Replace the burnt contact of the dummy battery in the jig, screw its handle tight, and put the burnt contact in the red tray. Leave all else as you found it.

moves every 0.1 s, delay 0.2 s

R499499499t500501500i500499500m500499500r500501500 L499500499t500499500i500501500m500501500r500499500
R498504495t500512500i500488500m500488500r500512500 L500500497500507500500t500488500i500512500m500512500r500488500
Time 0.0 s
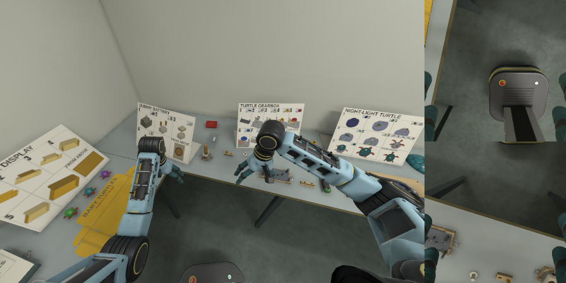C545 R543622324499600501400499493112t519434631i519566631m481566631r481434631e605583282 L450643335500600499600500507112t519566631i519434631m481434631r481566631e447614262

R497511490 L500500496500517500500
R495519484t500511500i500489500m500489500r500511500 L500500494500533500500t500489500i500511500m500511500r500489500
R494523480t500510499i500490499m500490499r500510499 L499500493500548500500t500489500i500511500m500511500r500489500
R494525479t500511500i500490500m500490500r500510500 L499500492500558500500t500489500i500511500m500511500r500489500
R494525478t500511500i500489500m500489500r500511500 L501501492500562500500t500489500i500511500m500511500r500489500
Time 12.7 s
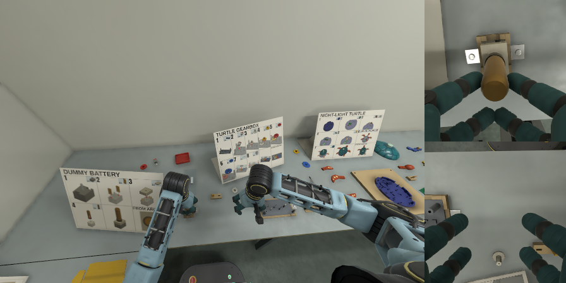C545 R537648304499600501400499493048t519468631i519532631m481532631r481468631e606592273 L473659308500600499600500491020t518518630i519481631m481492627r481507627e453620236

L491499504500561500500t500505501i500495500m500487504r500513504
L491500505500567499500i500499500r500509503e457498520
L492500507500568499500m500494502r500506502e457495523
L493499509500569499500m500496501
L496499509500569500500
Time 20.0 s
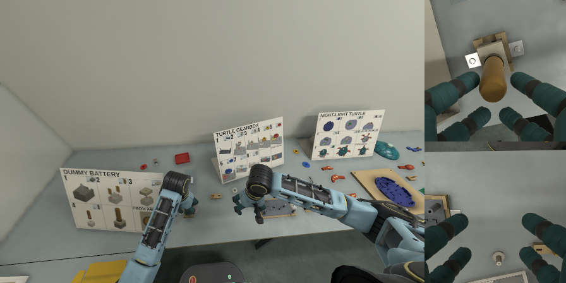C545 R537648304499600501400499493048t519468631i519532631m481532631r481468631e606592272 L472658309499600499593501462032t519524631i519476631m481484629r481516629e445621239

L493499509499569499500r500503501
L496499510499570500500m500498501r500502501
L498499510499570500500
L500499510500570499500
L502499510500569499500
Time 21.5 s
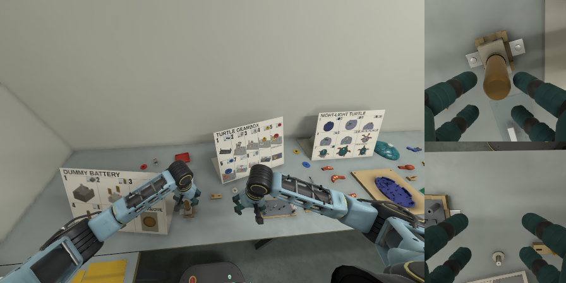C545 R537648304499600501400499493048t519468631i519532631m481532631r481468631e607592272 L476658317500600501409499542032t519524631i519476631m481476631r481524631e417604269

L505499491500562500500
L503500493500549500500
L501500495499532499500
hold
L500499498500505500500
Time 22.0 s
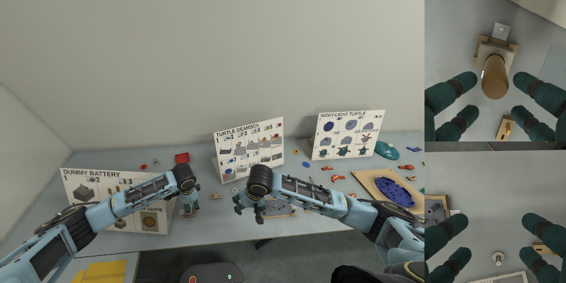C545 R537648304499600501400499493048t519468631i519532631m481532631r481468631e607592272 L478658314500600500478500598032t519524631i519476631m481476631r481524631e414599273

hold
hold
hold
Lt500490500i500511500m500505500r500490500
hold
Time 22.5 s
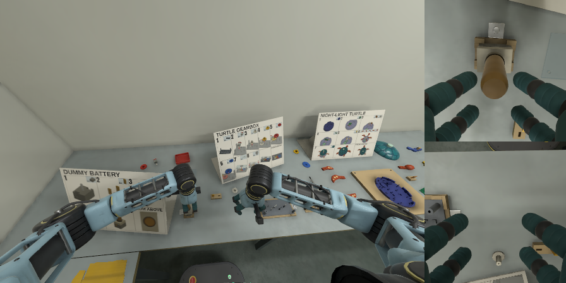C545 R537648304499600501400499493048t519468631i519532631m481532631r481468631e607592272 L479658313500600500487500599032t519524631i519476631m481476631r481524631e414598273

Lt500495500i500507500m500505500r500495500
Li500499500m500505500r500495500
Lt500501500m500505500
Lt500499500i500503499m500501500r500499500
Lt500488496i500519493m500516494r500485494
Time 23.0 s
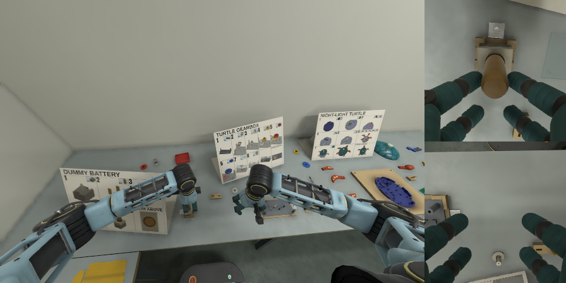C545 R537648304499600501400499493048t519468631i519532631m481532631r481468631e607592272 L479658313500600500486500599021t519518631i519481631m481483631r481515631e414598274

Lt500478490i500533483m500529484r500471483
L499500500500495500500t500477489i500534482m500530483r500471482
L499500502500485500500t500479490i500532483m500520488r500480488
L498500504500468500500t500481492i500530485m500516491r500484491
L496500507500451500500t500487495i500522491m500509496r500491496
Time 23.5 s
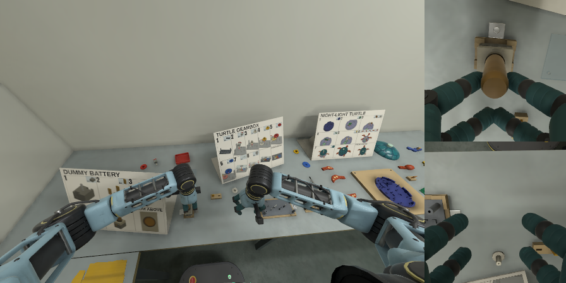C545 R537648304499600501400499493048t519468631i519532631m481532631r481468631e607592272 L478658314500600500480500598015t519515630i519484631m481494627r481504627e414599273

L493500508500438500500
L491500507500432500500t500486495i500523490m500510495r500489495
L490500505501430500500t500485494i500525489m500512494r500488494
L489500503501430501500t500484493i500527487m500514492r500486492
L488500500500431501500i500526488m500513493r500487493
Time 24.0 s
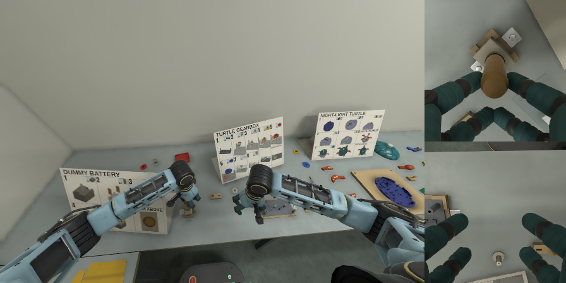C545 R537648304499600501400499493048t519468631i519532631m481532631r481468631e607592272 L476658317501600500411501546016t518515631i519483631m481493628r481504628e416604269

L488500498500431500500t500484494i500525489e508517480
L488500495500431500500t500485494i500524489m500512494r500488494e509517477
L490500493501430500500
L491500491500430501500m500511494r500489494
L493500490500430501500
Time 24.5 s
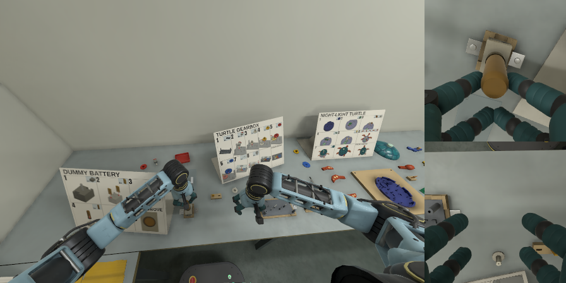C545 R537648304499600501400499493048t519468631i519532631m481532631r481468631e607592272 L471658317501600500416501445016t518515631i519483631m481493628r481504628e420610260

L495500489500431501500i500523490
L498499488500431501500t501486495m500511495
L500500487500430500500
L503500488501430500500
L505500488500430501500m500510495r500490495
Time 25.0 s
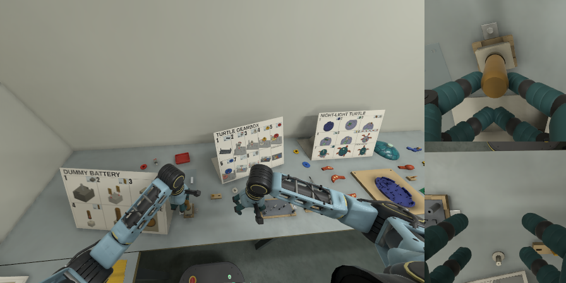C545 R537648304499600501400499493048t519468631i519532631m481532631r481468631e607592272 L469658313500600500507500400016t519516631i519484631m481493628r481504628e428617249

L507500490500431501500t500486495i500522491r500491495
L509500491500431501500t500487495i500521491m500509495
L511500494500431501500
L511500496500438501500r500492495
L509500498500451501500
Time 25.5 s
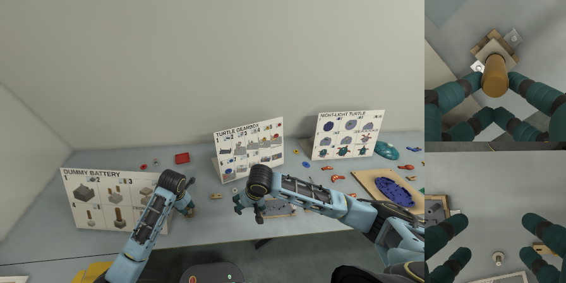C545 R537648304499600501400499493048t519468631i519532631m481532631r481468631e607592273 L471658309500600499591500458016t519516631i519484631m481493628r481504628e445621239

L506500499501469501500
L503500500501484500500
hold
L500500499500499500500t500486494i500522490m500510495r500490495
hold
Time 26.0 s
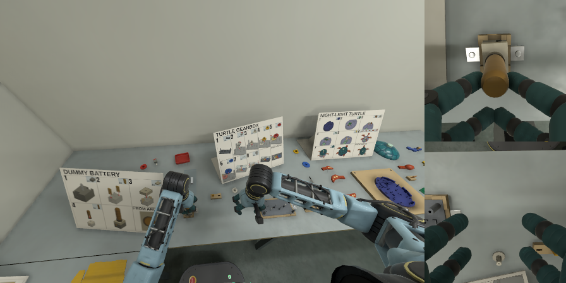C545 R537648304499600501400499493048t519468631i519532631m481532631r481468631e606592273 L474658308500600500600500505016t519516631i519484631m481493627r481505627e455620236

hold
L499500500500502500500t500493498i500512496m500505498r500495498
L499500500500504500500t500501500i500501500m500499500r500501500
L497500500500512500500t500502500i500498500m500498500r500502500
L496500500500523500500t500504500i500496500m500496500r500504500
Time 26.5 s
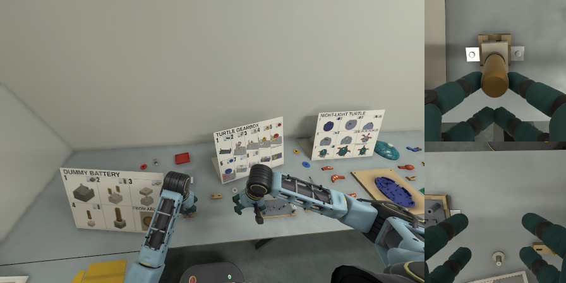C545 R537648304499600501400499493048t519468631i519532631m481532631r481468631e606592273 L474658308500600499600500503017t519516631i519483631m481493628r481505628e454620236

L493500501500541500500t500508500i500492499m500490501r500512501e470503511
L491499503500556500500t500508500i500492499m500488502r500514502e461502516
L490499504500566500500t500505500i500496500m500488503r500513503e456499520
L491499506499569499500t500501500i500499500r500509502
L493499507499570499500m500495501
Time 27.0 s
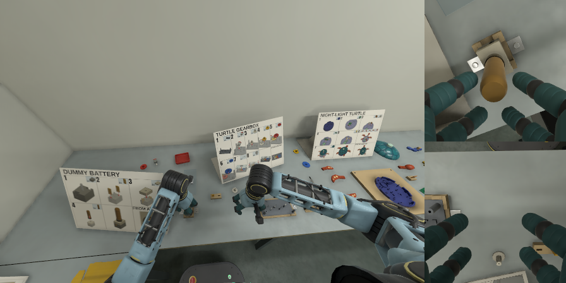C545 R537648304499600501400499493048t519468631i519532631m481532631r481468631e606592272 L471658309498600500582501443034t519525631i519475631m481481629r481518629e442620240

L495499509499570499500m500497501r500503501
L497499510500570499500
L499499510500570499500
L501500510500569499500r500501500
L502500510499569500500
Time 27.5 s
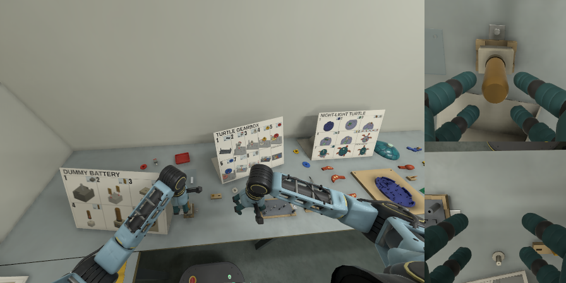C545 R537648304499600501400499493048t519468631i519532631m481532631r481468631e607592272 L470658313499600501490501400033t519524631i519475631m481476631r481523631e427616251

L504499508500569500500
L507499507500570500500
L509499504500570499500
L510499503499569499500
L510499501499569500500
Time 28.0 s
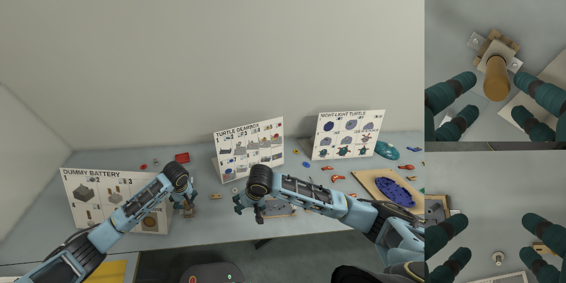C545 R537648304499600501400499493048t519468631i519532631m481532631r481468631e607592272 L473658317499600501408500460033t519524631i519475631m481476631r481524631e419609262

L510499499500569500500
L509500496500569500500
L508499493500569500500
L507499491500570500500
L506499491499567500500
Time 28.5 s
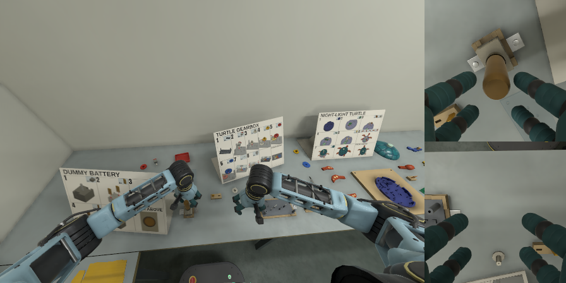C545 R537648304499600501400499493048t519468631i519532631m481532631r481468631e607592272 L477658316500600501420500561033t519524631i519475631m481476631r481524631e416603270

L503500492499555500500
L502500493499541499500
L501500495500523499500
hold
L500499499500502500500
